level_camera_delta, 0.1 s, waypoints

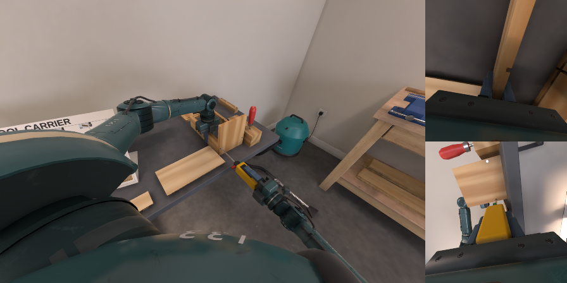R 135 503 354, -57 0 82, 0 100 0, 42. L -23 522 580, 0 100 1, 82 -1 57, 15. Base. Head 34 43. Camera 549, 0 68 73, 100 0 0

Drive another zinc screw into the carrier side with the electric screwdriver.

R500500502500500500490 L498514498499499501486 B500500500
